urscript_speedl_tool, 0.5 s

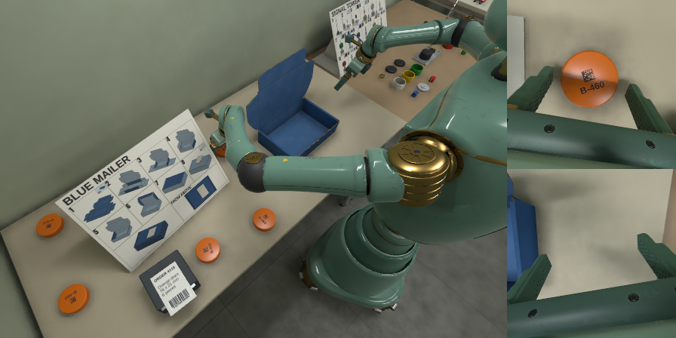R 368 733 923, -28 94 19, 55 0 84, 110. L -109 829 661, -22 94 25, 75 0 66, 92. Base. Camera 868, 0 83 55, 100 -1 0

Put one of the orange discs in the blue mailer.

speedl(in_tool([0.000, 0.000, 0.000, 0.00, 0.00, 0.00]), a=5) # right
rq_move(0) # right
speedl(in_tool([-0.006, 0.000, 0.031, 0.00, -0.01, 0.00]), a=5) # left
rq_move(114) # left
set_base([0.000, 0.000, 0.000])
